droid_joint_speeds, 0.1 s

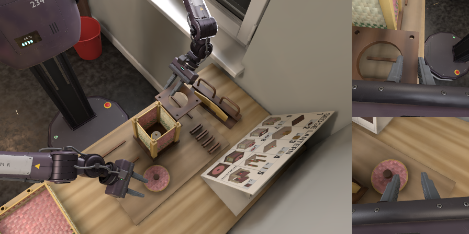R joints 68 33 -92 87 -26 -22 -94, 622 -7 85, 56 43 -70, 61 -79 0, 39. L joints 97 85 -123 102 -49 37 -159, 387 308 110, 2 -70 -71, -100 -2 -1, 26. Torso joints 743. Base. Camera 786 -74 943, -31 34 -89, 64 76 7

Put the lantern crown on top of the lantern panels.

[0.00, 0.00, 0.00, 0.00, 0.00, 0.00, 0.00, 0.64, 0.33, 0.28, 0.44, 0.28, -0.73, 0.04, 0.09, 1.00, 0.000, 0.000, 0.000, 0.00]
